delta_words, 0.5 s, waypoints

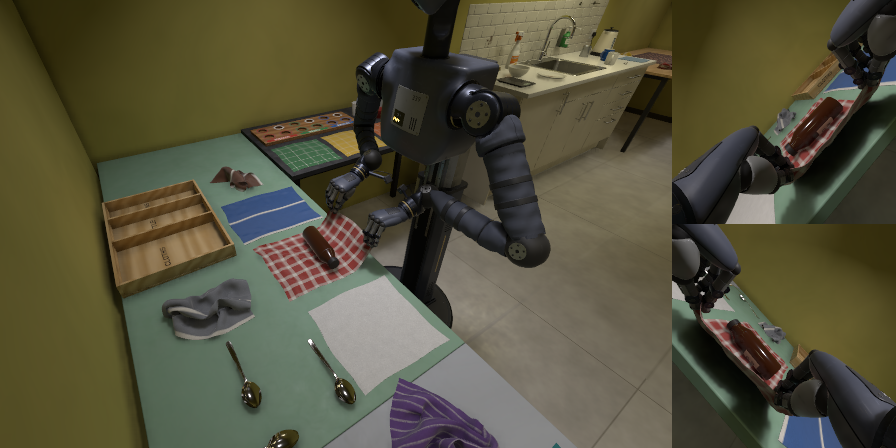R 10 661 938, -40 88 -25, -58 -45 -68, 0, tips 15 42 125, 22 52 126, 4 51 126, -13 47 122, -28 49 109. L 114 662 775, -40 88 -25, 86 46 25, 0, tips 14 -42 125, 21 -52 126, 4 -50 125, -13 -47 121, -28 -49 109. Base. Camera 732, 1 61 79, 100 -2 0

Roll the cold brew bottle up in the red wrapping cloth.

R left 18 up 16 near 12 tipaway 4 ccw 1 tipright 7t501513496i499491497m501496498r500501500l500500500 L left 18 up 18 near 12 tipaway 4 tipright 7t503480492i499514495m500504498r500500500l500500500 B500500500
